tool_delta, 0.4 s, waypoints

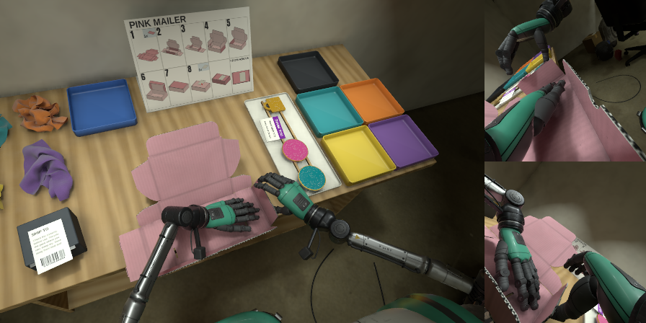R 173 773 368, -49 76 43, -57 -65 50, 79, tips 14 0 124, 21 93 125, 4 93 125, -13 93 122, -28 95 107. L 69 883 302, 19 98 1, -90 18 -40, 30, tips 55 -104 74, 27 -143 97, 4 -154 101, -18 -145 97, -40 -122 86. Base. Camera 1654, 11 84 53, 99 -13 0

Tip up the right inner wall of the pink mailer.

R511514510508505495498t502503501i500500500m500500500r500500500l500500500 L503508511492502500486t500500500i499501500m502520518r501507508l500500500 B500500500
